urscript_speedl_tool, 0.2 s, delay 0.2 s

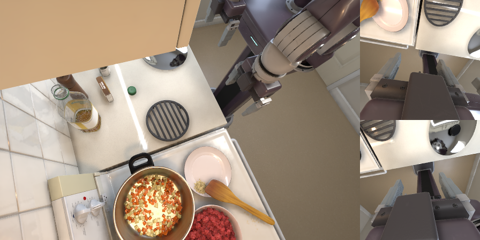R 190 432 474, 0 100 0, -38 0 92, 94. L 243 432 237, 0 100 0, -38 0 93, 94. Camera 706, 15 93 33, 99 -16 0

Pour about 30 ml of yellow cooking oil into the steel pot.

speedl(in_tool([-0.002, -0.003, 0.088, 0.00, 0.00, 0.00]), a=5) # right
rq_move(0) # right
speedl(in_tool([-0.005, 0.001, 0.089, 0.00, 0.00, 0.00]), a=5) # left
rq_move(0) # left
